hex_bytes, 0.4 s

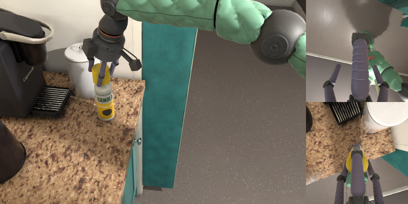R -140 496 638, -27 95 13, -3 -15 99, 55. L 282 323 -130, 0 100 0, -62 0 78, 102. Camera 669, 2 69 73, 100 -3 0

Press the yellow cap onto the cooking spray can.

7D47E1872800800800995800800800800800800000
